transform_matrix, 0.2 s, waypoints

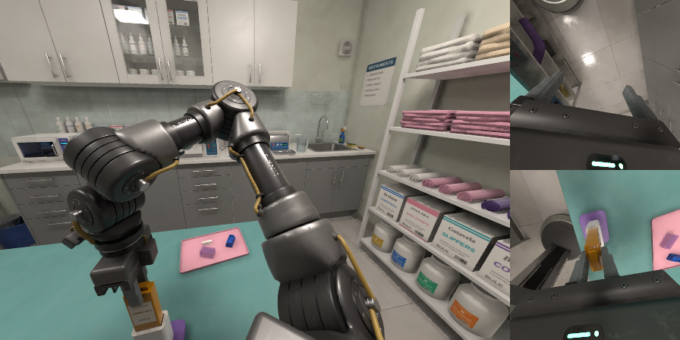R 406 -197 209, 0 0 -100, 62 -78 0, 23. L 445 442 263, 0 0 -100, 0 100 0, 110. Base. Head -64 20. Camera 91 -84 557, 41 -85 -34, -90 -44 0
right matrix: 0.781 0.624 0.002 0.406 0.624 -0.781 0.004 -0.197 0.004 -0.002 -1.000 0.209; gripper: 0.023
left matrix: -1.000 0.002 0.001 0.445 0.002 1.000 0.000 0.442 -0.001 0.000 -1.000 0.263; gripper: 0.110
base: 0.000 0.000 0.000
head: -1.120 0.349

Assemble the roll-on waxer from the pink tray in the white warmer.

right matrix: 0.781 0.624 0.002 0.406 0.624 -0.781 0.004 -0.197 0.004 -0.002 -1.000 0.207; gripper: 0.000
left matrix: -1.000 0.002 0.002 0.445 0.002 1.000 0.000 0.442 -0.002 0.000 -1.000 0.263
head: -1.118 0.350
